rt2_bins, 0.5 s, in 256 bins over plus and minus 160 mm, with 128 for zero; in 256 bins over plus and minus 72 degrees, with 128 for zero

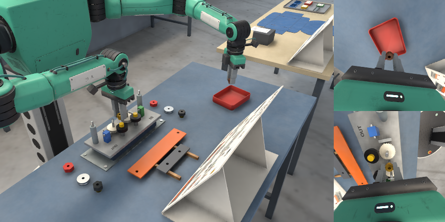R 464 -31 98, 1 0 -100, -100 -1 -1, 22. L 678 414 110, -1 0 -100, 75 -66 0, 22. Base. Camera 1102 -624 713, -48 66 -57, 81 59 -1

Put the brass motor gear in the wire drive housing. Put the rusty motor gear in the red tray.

0 128 127 126 128 128 128 231 131 134 99 128 127 126 232 128 128 128
